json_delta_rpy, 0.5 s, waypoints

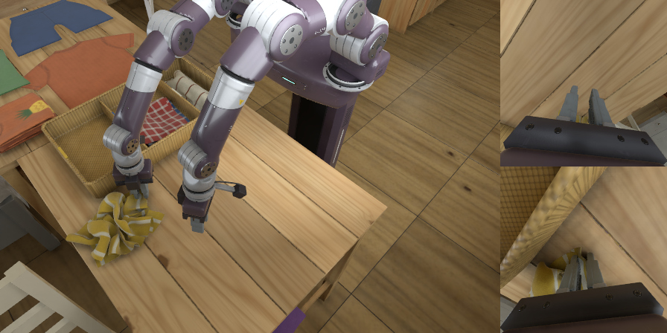R 596 -69 14, 4 -3 -100, -81 58 -5, 15. L 553 164 95, 14 0 -99, 81 57 11, 24. Base. Camera 734 536 831, -42 -44 -79, -72 69 -1

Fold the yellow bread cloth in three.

{"right": {"position": {"x": 3.0, "y": -3.5, "z": -2.2}, "rotation": {"roll": -0.7, "pitch": -0.5, "yaw": 0.0}, "grip": 0.06}, "left": {"position": {"x": 0.4, "y": -0.1, "z": -0.2}, "rotation": {"roll": -0.1, "pitch": 0.0, "yaw": 0.1}}, "base": {"forward": 0.0, "left": -0.2, "turn_left": 0.0}}
